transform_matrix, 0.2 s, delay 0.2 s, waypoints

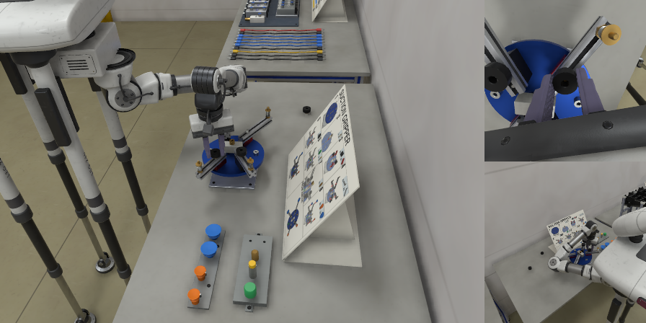R 530 -183 137, 0 0 -100, -97 -26 0, 28. Base. Camera 661 -1060 820, -5 77 -63, 100 2 -5
matrix: 0.256 -0.967 0.001 0.530 -0.967 -0.256 -0.004 -0.183 0.004 0.000 -1.000 0.137; gripper: 0.028
base: 0.000 0.000 0.000

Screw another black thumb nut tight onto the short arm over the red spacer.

matrix: 0.260 -0.966 0.001 0.530 -0.966 -0.260 -0.004 -0.183 0.004 0.000 -1.000 0.137; gripper: 0.044
